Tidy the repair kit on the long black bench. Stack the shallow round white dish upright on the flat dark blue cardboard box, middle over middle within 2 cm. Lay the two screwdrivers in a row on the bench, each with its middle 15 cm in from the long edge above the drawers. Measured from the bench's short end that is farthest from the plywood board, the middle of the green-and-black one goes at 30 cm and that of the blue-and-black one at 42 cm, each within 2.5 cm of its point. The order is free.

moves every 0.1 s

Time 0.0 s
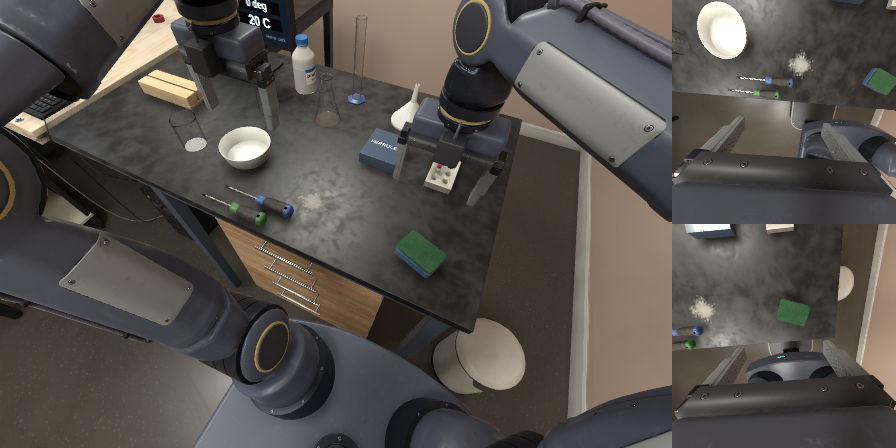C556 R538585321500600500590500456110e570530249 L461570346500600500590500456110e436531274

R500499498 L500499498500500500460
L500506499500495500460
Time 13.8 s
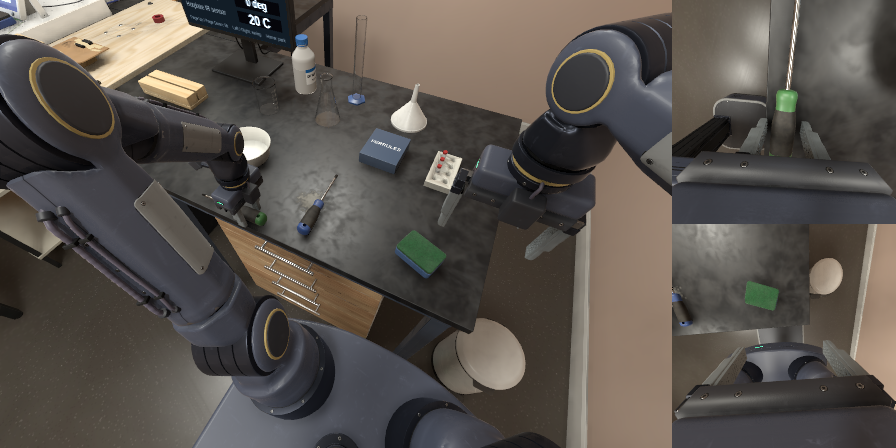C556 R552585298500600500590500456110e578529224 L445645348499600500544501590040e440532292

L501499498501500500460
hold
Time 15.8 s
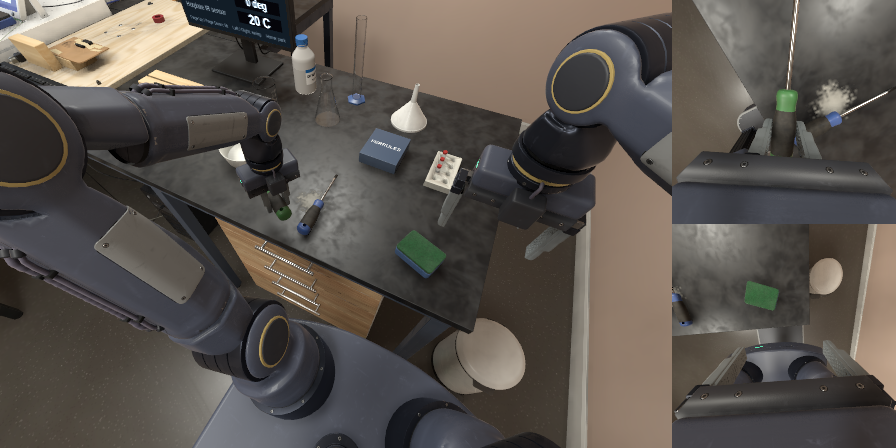C556 R552585298500600500590500456110e578529224 L468628343499600500586501551033e439530282

L539498491500520499500
L538498490500520499500
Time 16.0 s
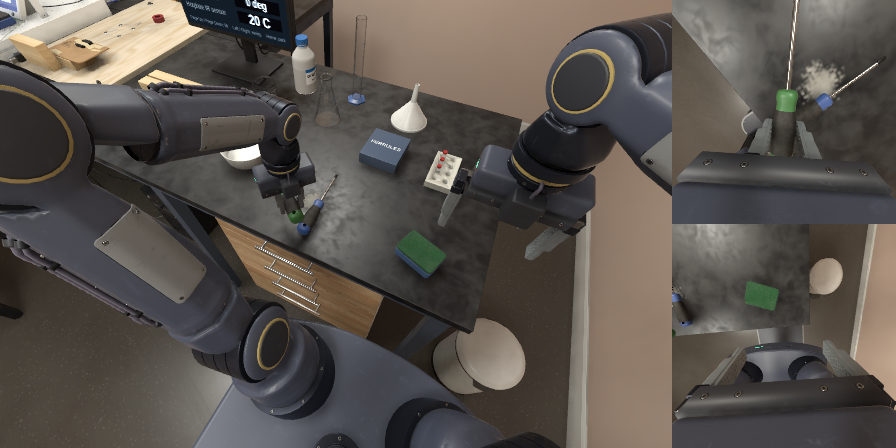C556 R552585298500600500590500456110e578529224 L476628342500600500593500537033e439530284

L537498490500520500500
L538497490501520500500
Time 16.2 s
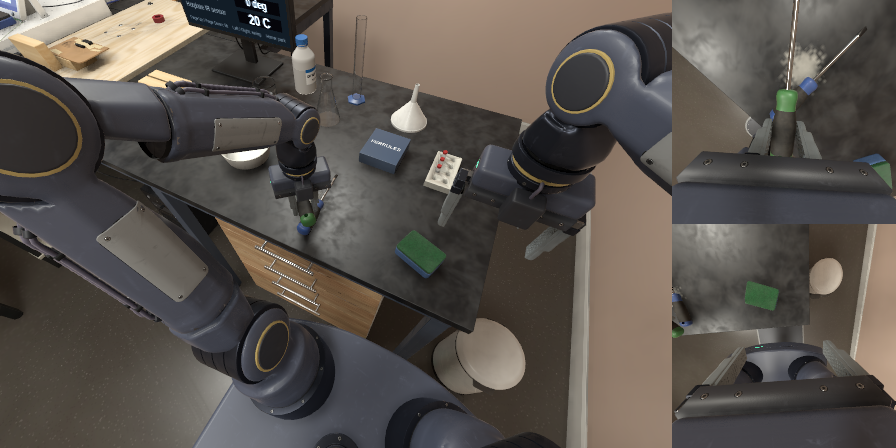C556 R552585298500600500590500456110e578529224 L484627340499600500597501524033e441531287

L538497491500520500500
L538498491500521499500
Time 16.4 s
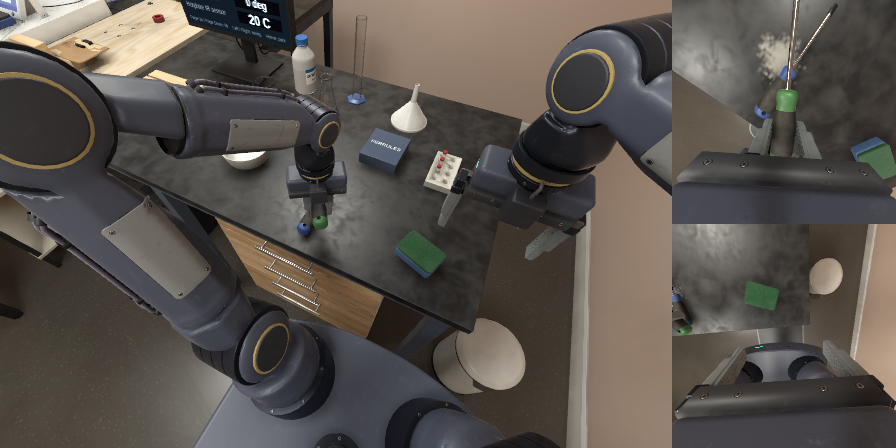C556 R552585298500600500590500456110e578529224 L491627338499600500600501509033e442531290

L538500491500520499500
L537502491501520499500
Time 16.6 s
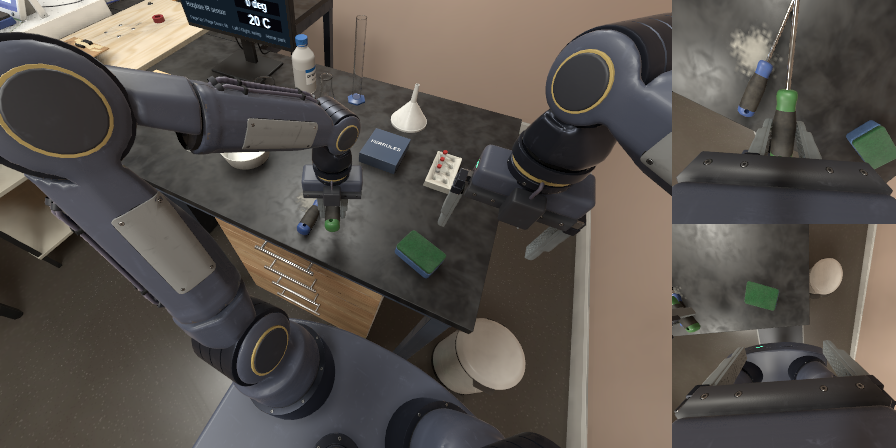C556 R552585298500600500590500456110e578529224 L499627337500600500600500495033e445531294

L533511492500520500500
L526521493500520500500
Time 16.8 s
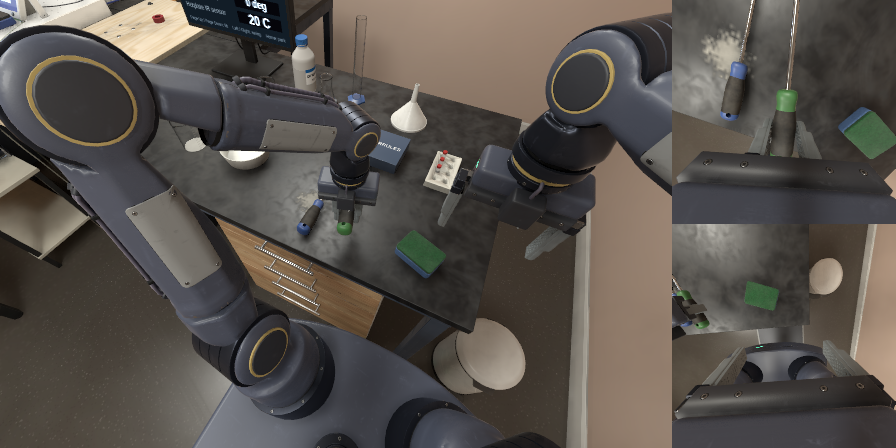C556 R552585298500600500590500456110e578529224 L506629335500600500598500480033e449532298

R500499499 L517530495500520500500
L508533497500518499500
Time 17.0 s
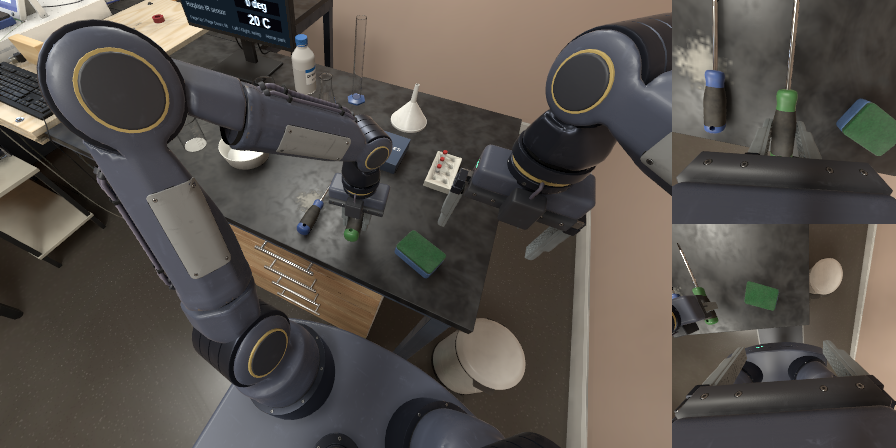C556 R552585298500600500590500456110e578529224 L511635334500600500594500466033e453533303

L501529499500512499500
L499521500501505500500
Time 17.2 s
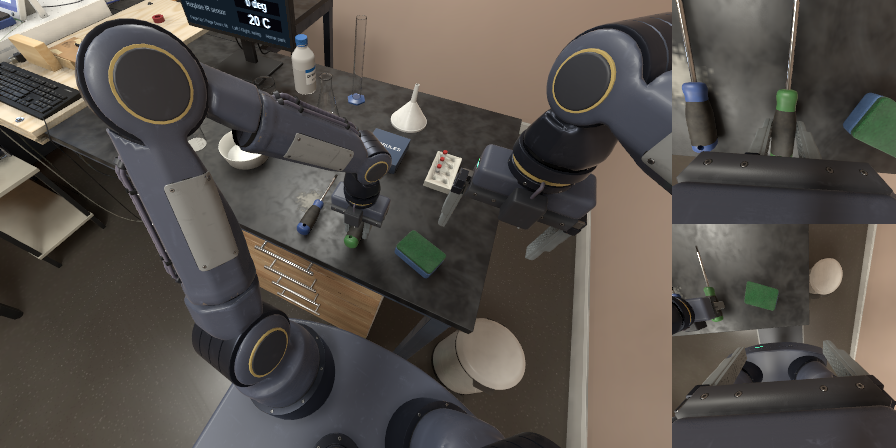C556 R552585298500600500590500456110e578529224 L511642334500600500590500457033e455535307

L499510499501501500500
L500503499
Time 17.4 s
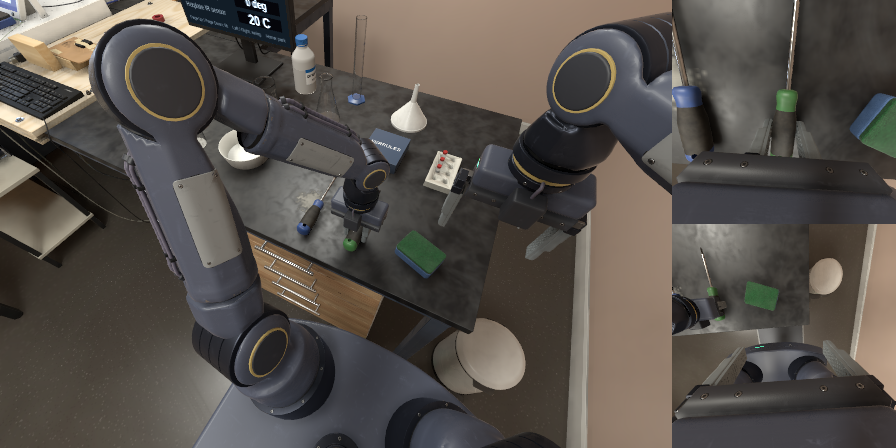C556 R552585298500600500590500456110e578529224 L511645334500600500590500456033e456536309

L500499499
hold
L500499499500500500521
hold
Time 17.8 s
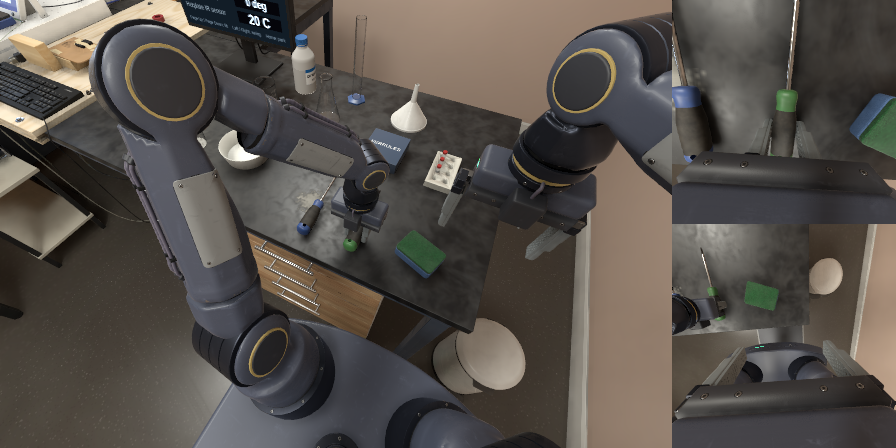C556 R552585298500600500590500456110e578529224 L511645334500600500590500456033e456536309

hold
hold
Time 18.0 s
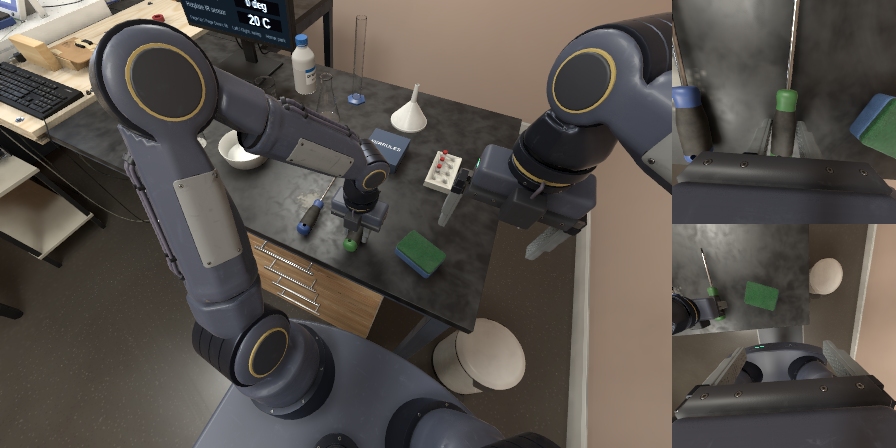C556 R552585298500600500590500456110e578529224 L511645334500600500590500456043e456536309

hold
hold
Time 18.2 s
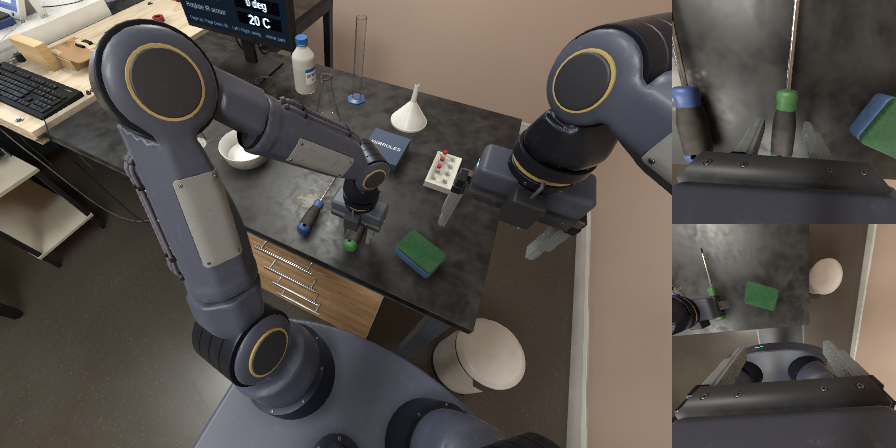C556 R552585298500600500590500456110e578529224 L511645334500600500590500456054e456536309

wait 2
L500487499501501501500
L499473500501502501500
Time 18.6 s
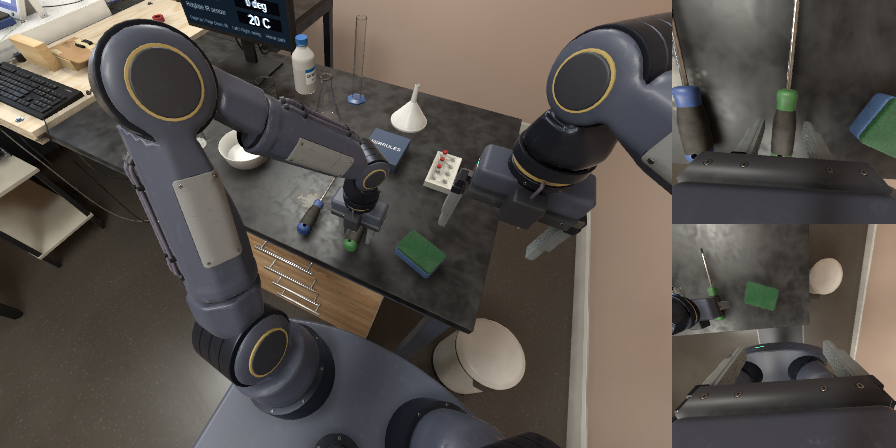C556 R552585298500600500590500456110e578529224 L511643334499600501590501456054e456535308

L497458502502503502500
L491453506502504503500
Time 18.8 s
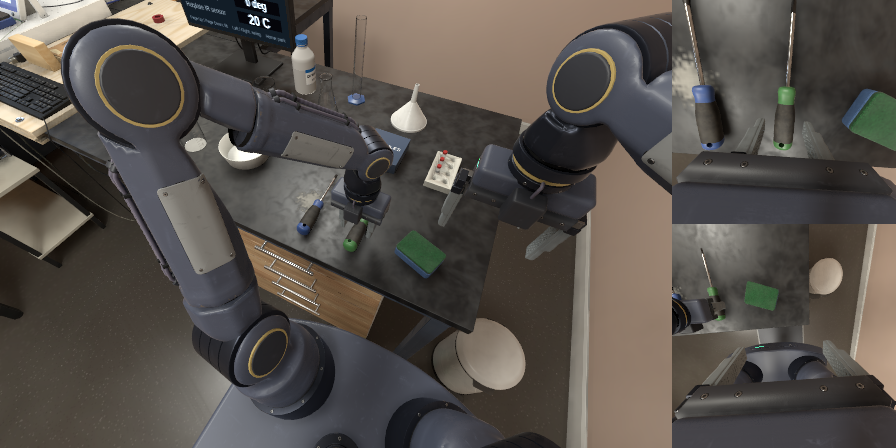C556 R552585298500600500590500456110e578529224 L510635335498600502589502454054e453534304

L481461517502504503500
L469476528502504503482
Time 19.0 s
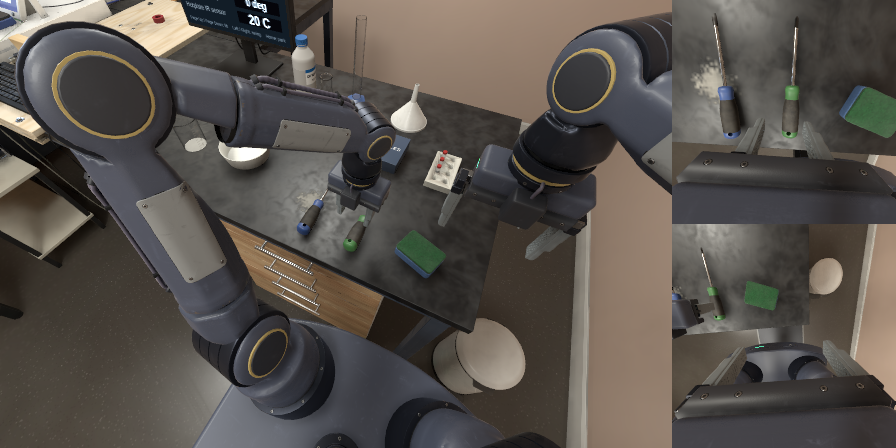C556 R552585298500600500590500456110e578529224 L507626337497600504587505451054e449532300

L461490535502504503500
L459498536502504503500
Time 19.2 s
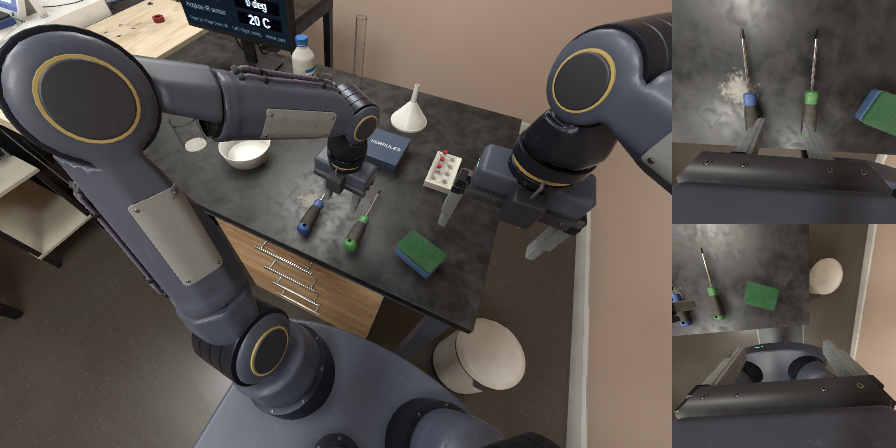C556 R552585298500600500590500456110e578529224 L500624345495600505586507449054e447532298

L458502537502504504500
L459502536502504504500
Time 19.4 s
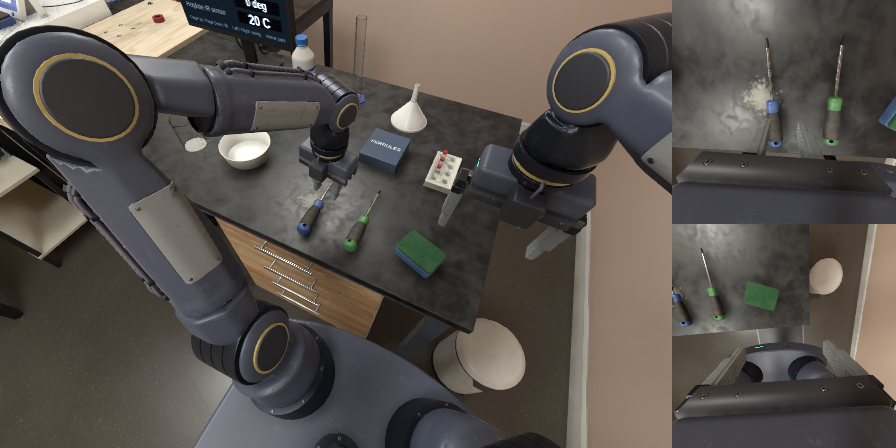C556 R552585298500600500590500456110e578529224 L491624352493600506584510446036e446533298

L459502537503504503500
L459501536503504503500
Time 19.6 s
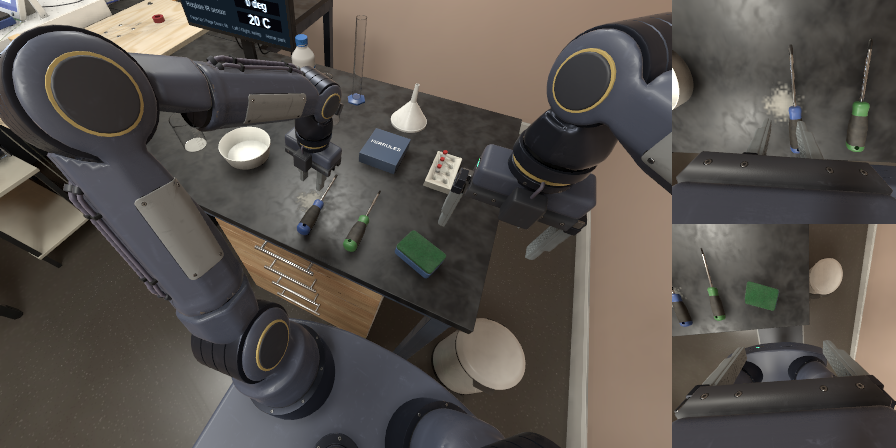C556 R552585298500600500590500456110e578529224 L483625360491599508582512444036e445533299

L459501536503504504500
L460501536503504504500
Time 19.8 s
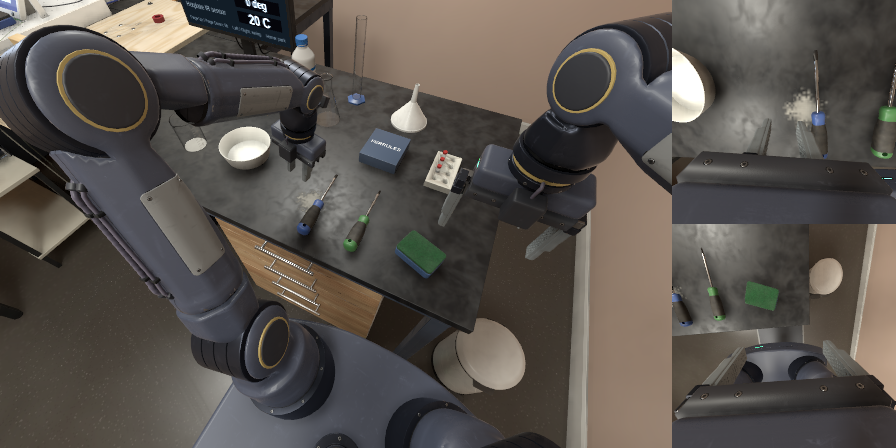C556 R552585298500600500590500456110e578529224 L474625368489599510580515442036e445534301

L459501538503504503500e494508515
L460501537502503503500
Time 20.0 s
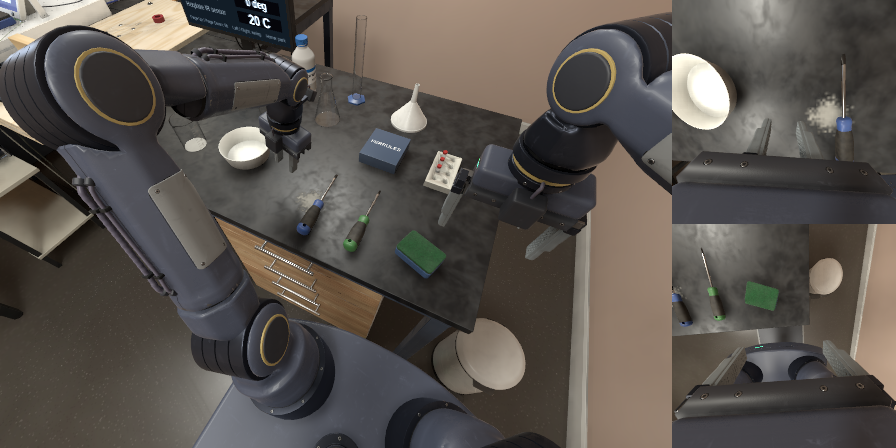C556 R552585298500600500590500456110e578529224 L466625376487598512578518440036e444535304

L459502537502503503500
L461504535503504503500
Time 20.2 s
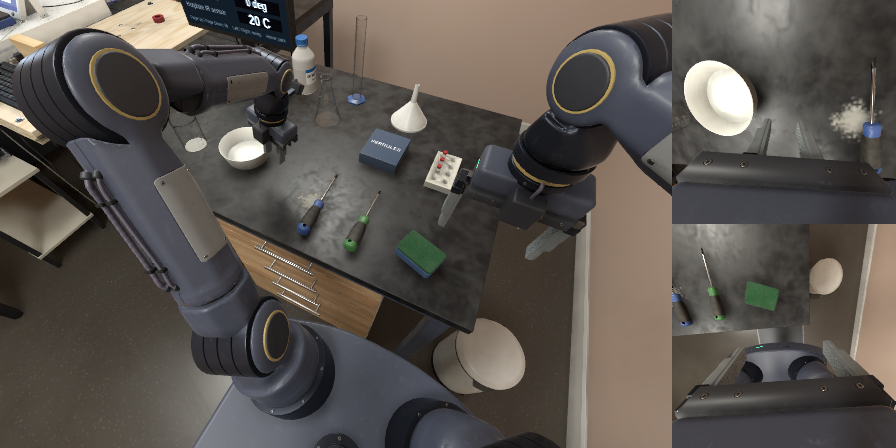C556 R552585298500600500590500456110e578529224 L457626383485598513576520438036e443538308

L470508526503504503500
L481511516
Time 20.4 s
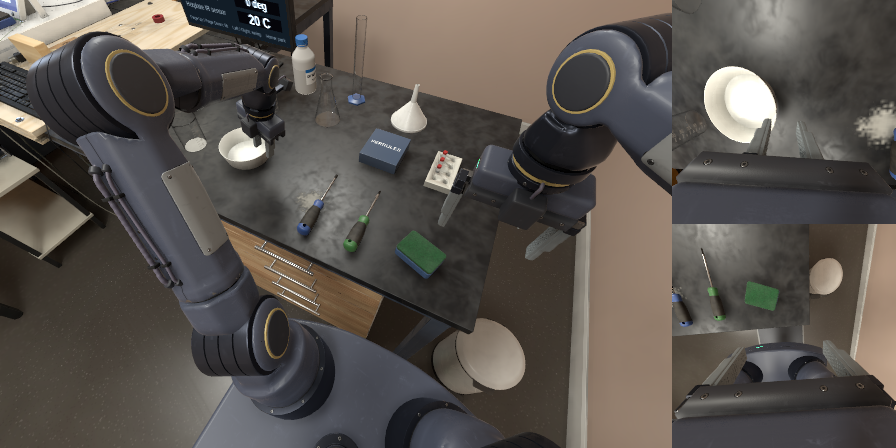C556 R552585298500600500590500456110e578529224 L450628389483598515574522436036e442540311

L492508507501501501500
L497502502
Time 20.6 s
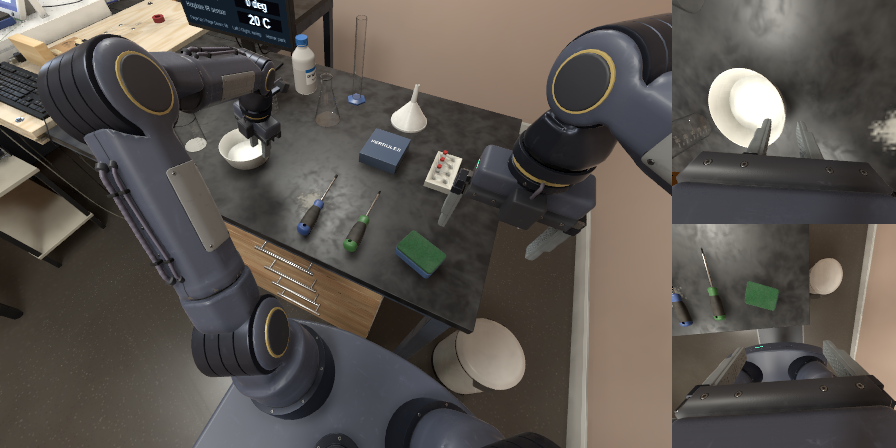C556 R552585298500600500590500456110e578529224 L448630392483597515573523436036e442541313

hold
hold
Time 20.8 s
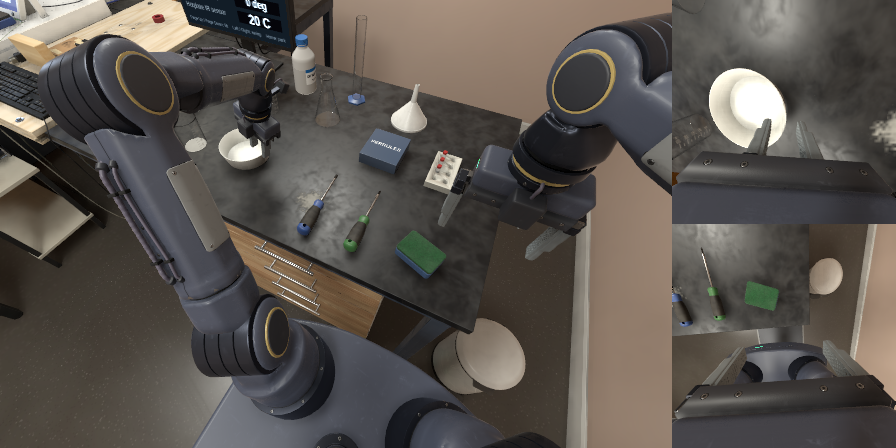C556 R552585298500600500590500456110e578529224 L448630392483597516573523436036e442541313

hold
hold
L499513500
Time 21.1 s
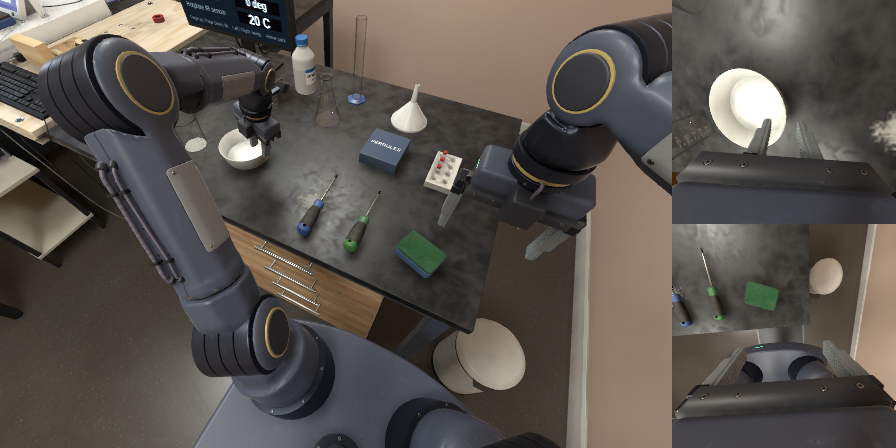C556 R552585298500600500590500456110e578529224 L448630392483597516573523436036e442541313

L497526502
L496530502
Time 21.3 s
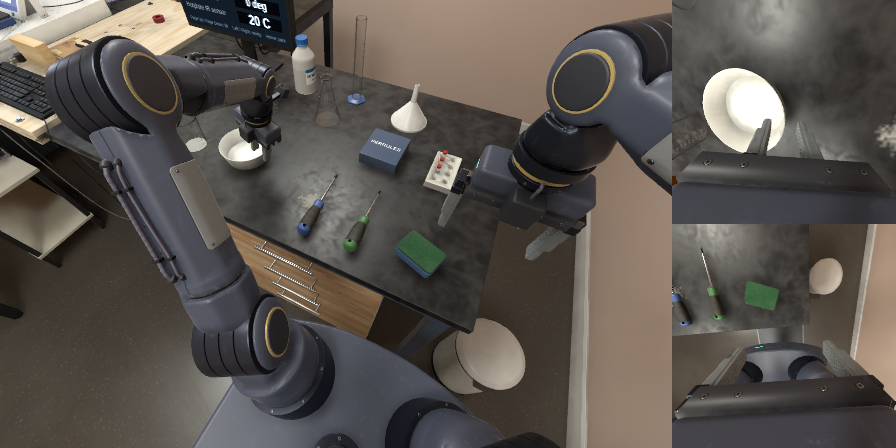C556 R552585298500600500590500456110e578529224 L447635392483597516573523436036e442542315

L496523502
L497513500
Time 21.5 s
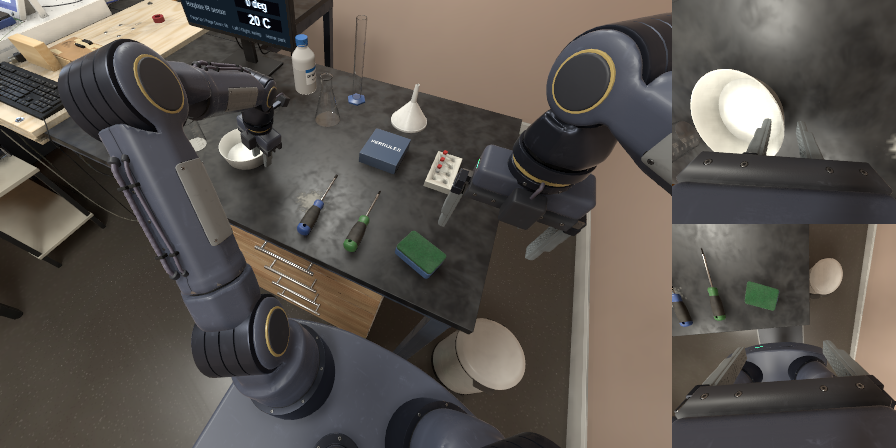C556 R552585298500600500590500456110e578529224 L447641393483597515573523436036e442544317

hold
L500499499
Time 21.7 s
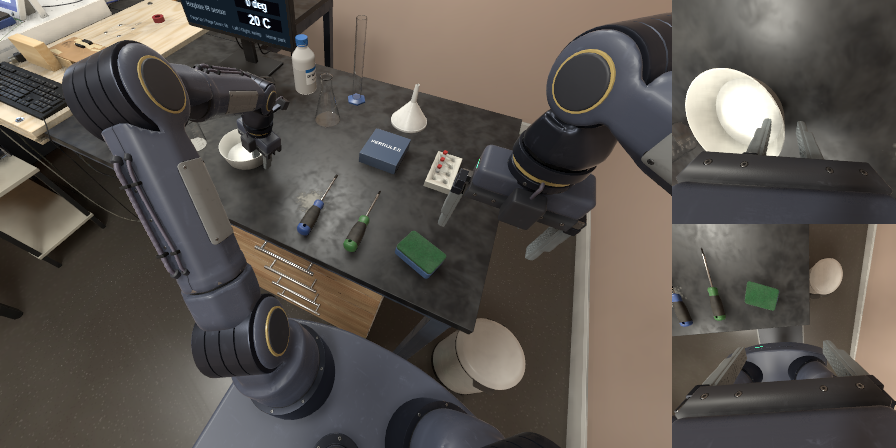C556 R552585298500600500590500456110e578529224 L446642393483597516573523436036e442545318

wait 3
L501499499500500500464
hold
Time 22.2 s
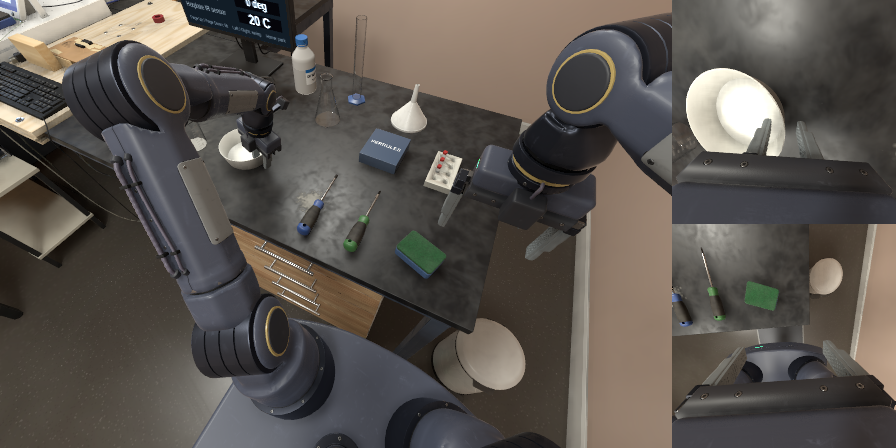C556 R552585298500600500590500456110e578529224 L446642393483597516573523436036e442545318

hold
hold
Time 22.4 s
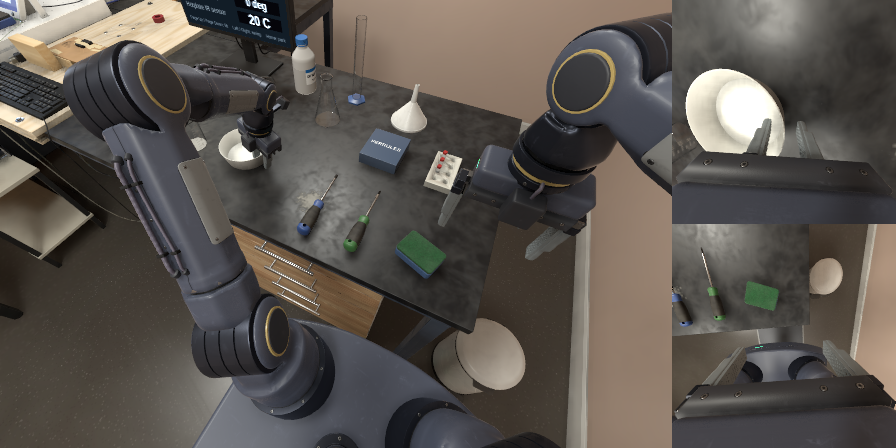C556 R552585298500600500590500456110e578529224 L446642393483597516573523436030e442545318

hold
hold
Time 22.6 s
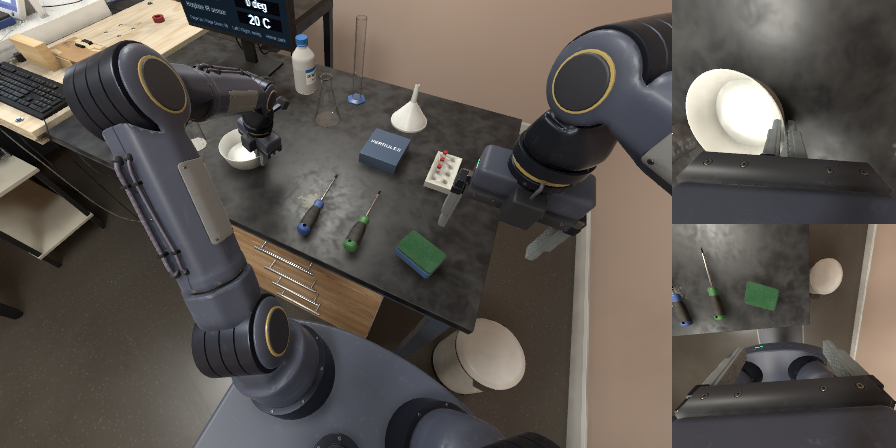C556 R552585298500600500590500456110e578529224 L446642393483597516573523436004e442545318

hold
hold
